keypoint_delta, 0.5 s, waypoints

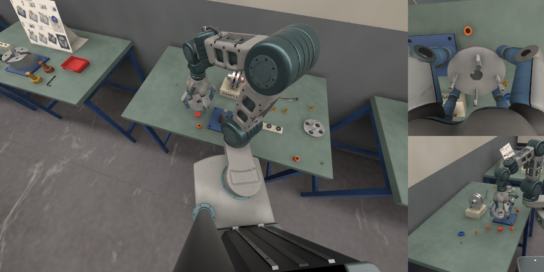R -23 547 442, 0 100 0, -41 0 91, 105, tips 0 -61 157, 63 0 158, 0 63 157, -62 0 157. Base. Camera 684, 0 91 42, 100 0 0

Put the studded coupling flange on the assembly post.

R609468475428499506569500493t500519498i469503495m500468495r531503495 B500500500
